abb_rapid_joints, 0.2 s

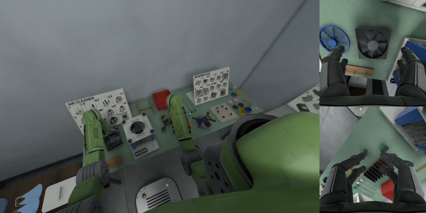R joints 7 -16 48 78 124 143 70, 454 -245 169, 0 0 -100, 69 72 0, 35, tips 18 -26 147, 18 25 146, -18 25 146, -18 -25 146. L joints 2 12 27 58 140 120 -121, 557 208 107, -1 -1 -100, 20 -98 0, 126, tips 18 74 146, 18 -74 146, -18 -73 146, -18 74 146. Torso joints 846. Base. Head -21 52. Camera 105 -27 886, 58 -22 -79, -35 -94 0
T_ROB_R: MoveAbsJ [7.3,-15.8,48.1,78.3,124.0,143.0,70.4], vmax, fine, tool0;
T_ROB_R: g_MoveTo 34.8;
T_ROB_R: Set_thumb [18.3,-25.5,146.7];
T_ROB_R: Set_index [18.4,25.3,146.5];
T_ROB_R: Set_middle [-18.4,25.0,146.4];
T_ROB_R: Set_ring [-18.4,-25.3,146.5];
T_ROB_L: MoveAbsJ [1.5,12.0,27.2,57.6,139.5,119.9,-120.8], vmax, fine, tool0;
T_ROB_L: g_MoveTo 126.1;
T_ROB_L: Set_thumb [18.4,74.1,146.1];
T_ROB_L: Set_index [18.4,-74.4,146.1];
T_ROB_L: Set_middle [-18.4,-73.3,146.3];
T_ROB_L: Set_ring [-18.4,73.7,146.4];
Set_torso [846.1];
Set_base [0.0,0.0,0.0];
Set_head [-20.6,51.6];

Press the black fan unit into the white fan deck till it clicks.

T_ROB_R: MoveAbsJ [7.2,-15.8,48.2,78.4,123.8,143.0,70.6], vmax, fine, tool0;
T_ROB_R: g_MoveTo 34.7;
T_ROB_R: Set_index [18.4,25.2,146.3];
T_ROB_R: Set_middle [-18.4,24.7,146.4];
T_ROB_R: Set_ring [-18.4,-25.5,146.4];
T_ROB_L: MoveAbsJ [1.4,13.9,21.9,55.6,144.2,111.3,-116.1], vmax, fine, tool0;
T_ROB_L: Set_thumb [18.4,74.1,145.9];
T_ROB_L: Set_index [18.4,-74.4,146.0];
T_ROB_L: Set_middle [-18.4,-73.6,146.2];
T_ROB_L: Set_ring [-18.4,73.6,146.4];
Set_head [-20.5,51.6];
